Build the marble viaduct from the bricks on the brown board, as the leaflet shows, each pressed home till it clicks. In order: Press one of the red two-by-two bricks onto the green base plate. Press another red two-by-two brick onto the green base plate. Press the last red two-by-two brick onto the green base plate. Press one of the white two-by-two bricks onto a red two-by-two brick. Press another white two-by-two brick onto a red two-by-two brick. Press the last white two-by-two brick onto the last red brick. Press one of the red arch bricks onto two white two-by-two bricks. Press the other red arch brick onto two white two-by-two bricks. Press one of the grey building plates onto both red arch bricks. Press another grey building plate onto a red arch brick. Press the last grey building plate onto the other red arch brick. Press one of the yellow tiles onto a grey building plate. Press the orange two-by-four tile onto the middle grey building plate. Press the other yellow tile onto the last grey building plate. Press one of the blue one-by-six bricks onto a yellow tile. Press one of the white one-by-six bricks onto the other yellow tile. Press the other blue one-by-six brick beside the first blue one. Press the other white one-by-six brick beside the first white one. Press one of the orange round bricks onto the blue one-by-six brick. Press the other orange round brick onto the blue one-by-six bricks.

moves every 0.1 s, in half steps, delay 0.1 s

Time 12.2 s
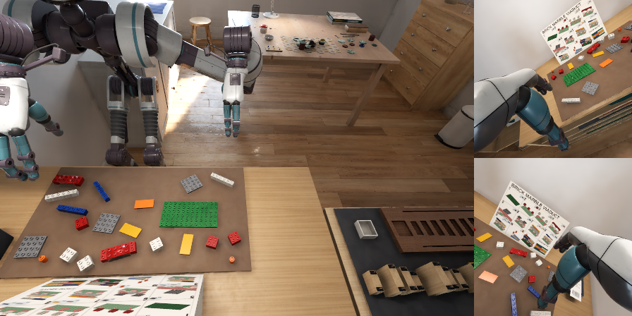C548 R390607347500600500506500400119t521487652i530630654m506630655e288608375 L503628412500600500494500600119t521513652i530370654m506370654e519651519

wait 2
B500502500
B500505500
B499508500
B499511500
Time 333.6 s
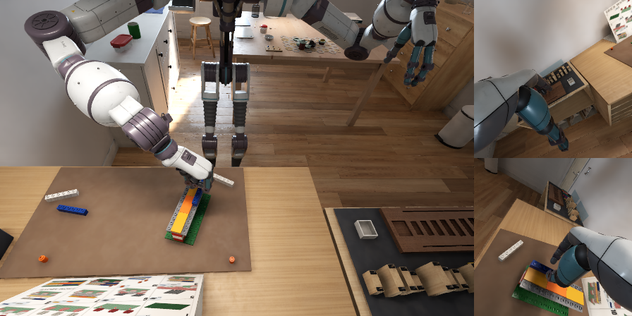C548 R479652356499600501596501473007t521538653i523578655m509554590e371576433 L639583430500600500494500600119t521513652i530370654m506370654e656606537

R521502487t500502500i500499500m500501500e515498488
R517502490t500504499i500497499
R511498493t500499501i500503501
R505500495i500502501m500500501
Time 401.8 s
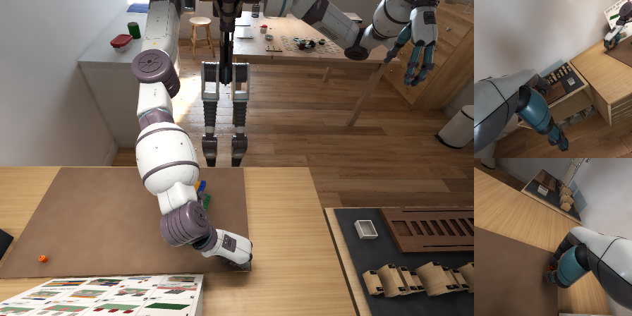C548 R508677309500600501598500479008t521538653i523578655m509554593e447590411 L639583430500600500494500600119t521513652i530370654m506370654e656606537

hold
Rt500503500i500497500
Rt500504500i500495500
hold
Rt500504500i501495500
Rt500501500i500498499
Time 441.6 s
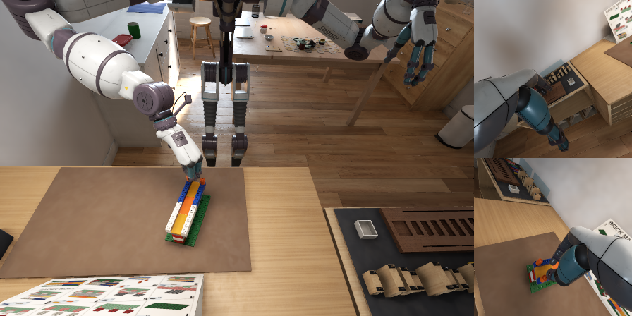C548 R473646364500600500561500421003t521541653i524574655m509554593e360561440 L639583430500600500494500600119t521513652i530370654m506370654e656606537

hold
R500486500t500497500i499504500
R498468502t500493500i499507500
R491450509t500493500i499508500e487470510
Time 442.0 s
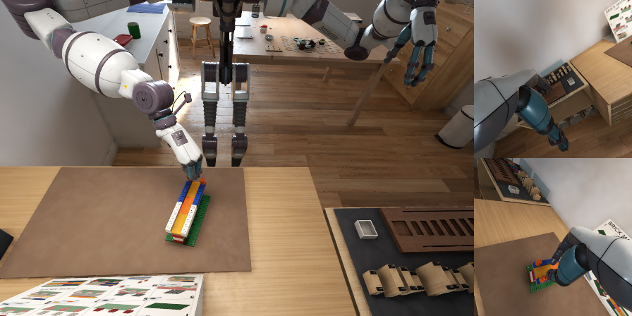C548 R473644364500600500561500421005t521540653i524576655m509554593e360561440 L639583430500600500494500600119t521513652i530370654m506370654e656606537

R484444518
R477446525
R475458527
R479472523
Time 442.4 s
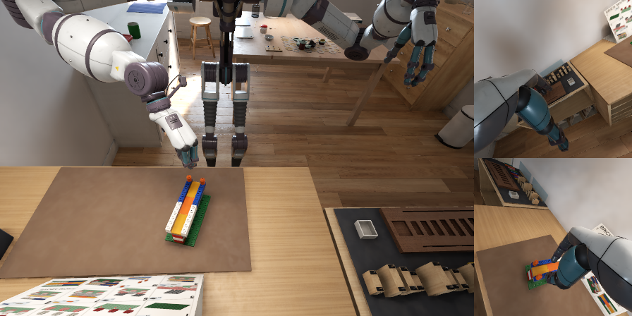C548 R470634368500600500561499421014t521534653i523582655m509554593e355555444 L639583430500600500494500600119t521513652i530370654m506370654e656606537

R486482516
R493490507
hold
hold
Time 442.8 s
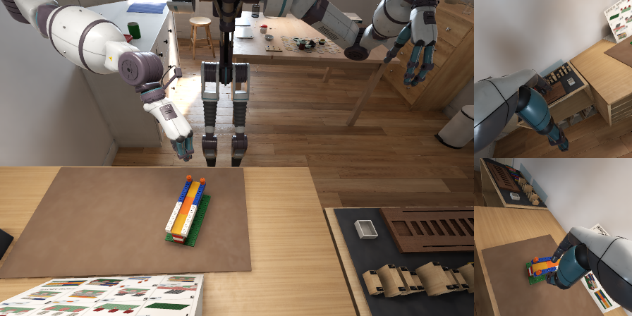C548 R466629371500600500561499421014t521534653i523582655m509554593e352553448 L639583430500600500494500600119t521513652i530370654m506370654e656606537

hold
hold
hold
hold
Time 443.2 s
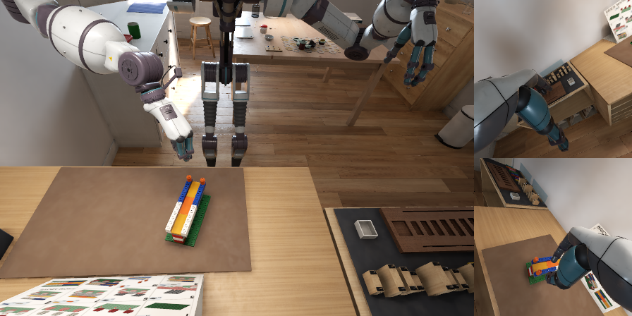C548 R466629371500600500561500421014t521534653i523582655m509554593e352553448 L639583430500600500494500600119t521513652i530370654m506370654e656606537

hold
hold
hold
hold
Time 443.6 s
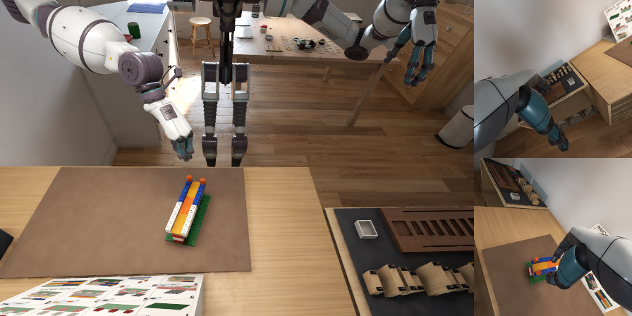C548 R466629371500600500561500421014t521534653i523582655m509554593e352553448 L639583430500600500494500600119t521513652i530370654m506370654e656606537

done
